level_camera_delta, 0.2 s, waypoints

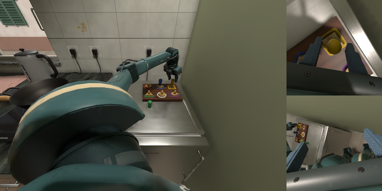R 255 -111 -213, 37 74 56, 44 40 -81, 110. L 214 380 671, 25 94 24, 68 1 -73, 46. Base. Head 60 38. Camera 469, 0 62 79, 100 0 0

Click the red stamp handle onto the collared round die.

R500500500 L478472493498494501500 B500500500
